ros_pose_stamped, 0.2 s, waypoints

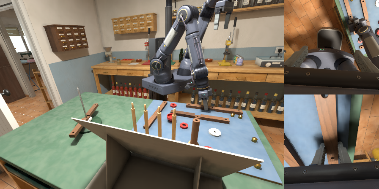R 433 -162 27, 23 12 -97, -48 88 0, 27. L 378 -7 469, 0 0 -100, 0 -100 0, 110. Base. Camera 766 -880 459, -74 53 -42, 61 79 -7
right_pose: {position: {x: 0.4330, y: -0.1620, z: 0.0274}, orientation: {x: -0.244, y: 0.961, z: 0.032, w: 0.126}}
right_gripper: {position: 0.0274}
left_pose: {position: {x: 0.3779, y: -0.0074, z: 0.4688}, orientation: {x: -1.000, y: 0.000, z: 0.001, w: 0.000}}
left_gripper: {position: 0.1100}
base: {forward: 0.0000, left: 0.0000, turn_left: 0.000}

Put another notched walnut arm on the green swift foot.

right_pose: {position: {x: 0.4327, y: -0.1624, z: 0.0477}, orientation: {x: -0.244, y: 0.961, z: 0.032, w: 0.126}}
right_gripper: {position: 0.0000}
left_pose: {position: {x: 0.3781, y: -0.0076, z: 0.4688}, orientation: {x: -1.000, y: 0.000, z: 0.001, w: 0.000}}
